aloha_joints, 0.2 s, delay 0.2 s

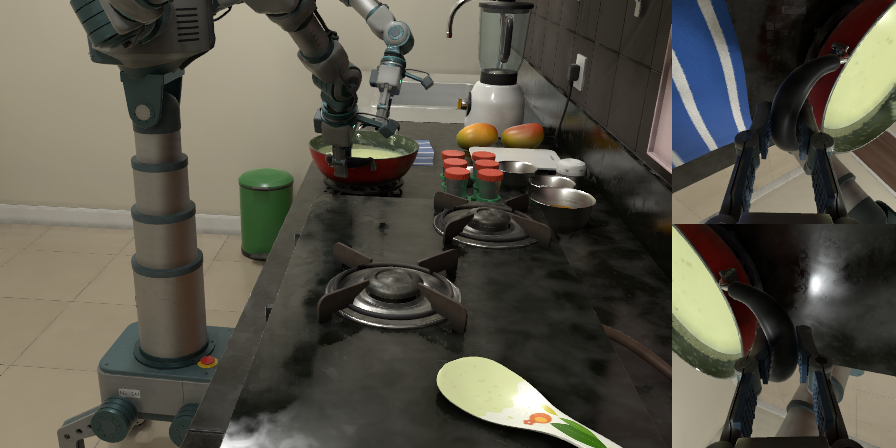R joints -62 143 38 116 123 -24 54, 422 -102 4, 1 50 -87, -16 -86 -49, 21. L joints -66 132 41 94 141 -53 8, 474 240 10, -14 -48 -87, -6 -87 49, 21. Torso joints 381. Base. Camera 561 -1377 392, -11 92 -37, 99 12 1
[-1.152, 2.299, 0.709, 1.641, 2.461, -0.926, 0.140, 0.22, -1.083, 2.497, 0.657, 2.025, 2.140, -0.417, 0.947, 0.22, 0.381, 0.000, 0.000, 0.000]

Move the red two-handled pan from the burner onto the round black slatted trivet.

[-1.147, 2.297, 0.709, 1.640, 2.463, -0.933, 0.141, 0.00, -1.079, 2.495, 0.659, 2.025, 2.143, -0.423, 0.948, 0.00, 0.380, 0.000, 0.000, 0.000]
